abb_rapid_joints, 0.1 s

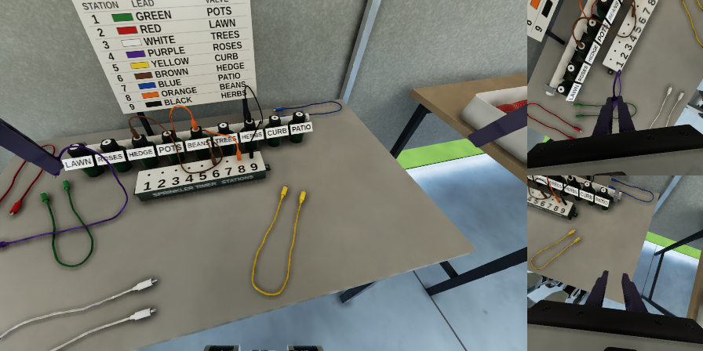R joints 118 81 -90 112 103 -94 8, 426 -367 268, 31 15 -94, 43 -90 0, 32. L joints 118 79 -103 105 100 -94 -13, 424 402 198, 13 -9 -99, -64 -76 -1, 11. Torso joints 327. Base. Head 0 50. Camera 147 0 492, 64 0 -76, 0 -100 0
T_ROB_R: MoveAbsJ [117.9,80.8,-89.6,111.9,102.6,-94.1,8.2], vmax, fine, tool0;
T_ROB_R: g_MoveTo 32.4;
T_ROB_L: MoveAbsJ [118.0,78.6,-102.8,105.5,100.5,-93.9,-12.7], vmax, fine, tool0;
T_ROB_L: g_MoveTo 11.4;
Set_torso [327.0];
Set_base [0.0,0.0,0.0];
Set_head [0.1,49.8];

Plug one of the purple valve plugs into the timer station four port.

T_ROB_L: MoveAbsJ [116.3,79.6,-101.3,114.4,97.5,-83.8,7.5], vmax, fine, tool0;
T_ROB_L: g_MoveTo 0.0;
Set_head [0.3,49.8];
